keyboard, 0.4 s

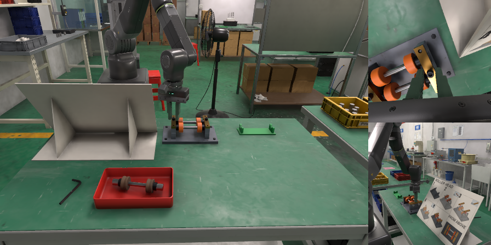R -33 415 846, 1 100 0, -96 1 29, 20. Base. Camera 504, 1 46 89, 100 -2 0

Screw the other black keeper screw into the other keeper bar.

> q1 x20
